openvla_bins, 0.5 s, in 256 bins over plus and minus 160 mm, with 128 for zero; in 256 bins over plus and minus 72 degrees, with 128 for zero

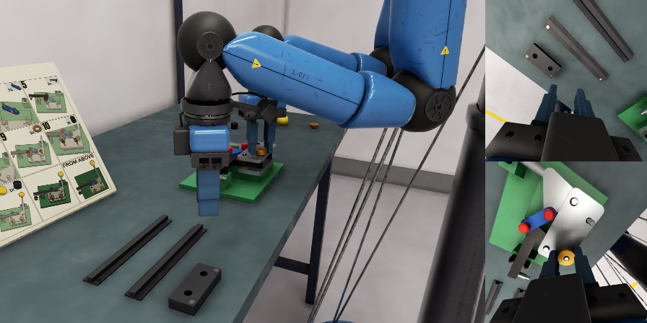R 40 -32 857, -3 93 38, 94 -10 32, 29. L -52 58 561, -3 93 37, -17 -37 91, 32. Base. Camera 379, 3 -93 -37

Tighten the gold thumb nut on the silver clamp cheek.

128 128 128 126 199 156 70 128 128 128 128 128 128 87 128 128 128
